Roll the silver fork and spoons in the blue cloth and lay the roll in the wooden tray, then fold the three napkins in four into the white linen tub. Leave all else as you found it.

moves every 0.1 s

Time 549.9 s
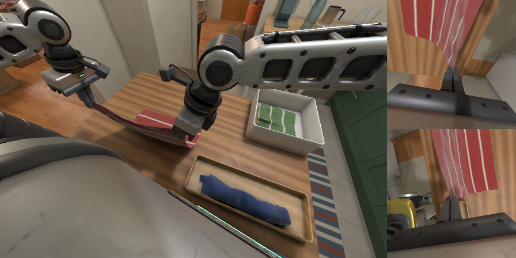C554 R492582298465594503534510594002e579519275 L417581327480598496465489407002e380537276 E529554

R501512503 L501513503e500495501
R501504502
L500500500
hold
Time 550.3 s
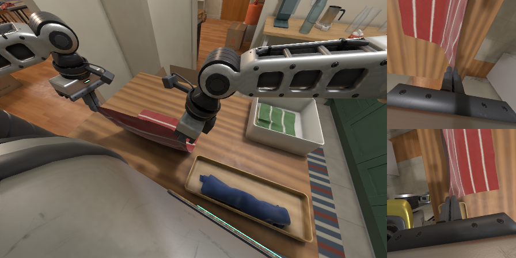C554 R492585299465594503534510594002e579521275 L417585328480598496465489407002e380536277 E529554

hold
hold
hold
hold
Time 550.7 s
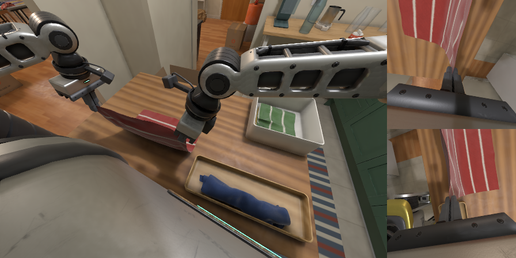C554 R492585299465594503534510594002e579521275 L417585328480598496465489407002e380536277 E529554

hold
hold
hold
hold
